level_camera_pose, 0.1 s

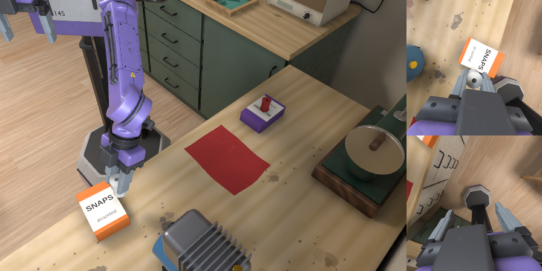R -401 441 687, 0 100 0, -100 0 2, 94. L -177 651 410, -22 94 -25, -75 0 66, 33. Camera 763, 3 75 66, 100 -4 0
R400610422500600500400500502094 L456663352478594475425500566033

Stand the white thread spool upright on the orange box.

L446665348477594474425500566023
